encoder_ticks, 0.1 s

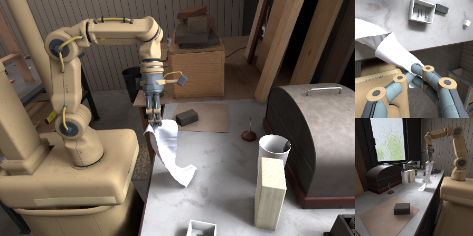R joints -7 6 90 -56 105 65, 326 -58 319, 1 -40 -92, 1 -92 40, 0, tips 0 -7 122, 10 3 124, -10 3 123. Torso joints 526. Camera 436 -550 644, -9 84 -54, 99 5 -9
1973,2118,3073,1407,3239,2790,0,0,-7,122,10,3,124,-10,3,123,526

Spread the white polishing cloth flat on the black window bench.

2017,2121,2956,1290,3365,2639,0,0,0,120,10,-2,121,-10,-1,121,526
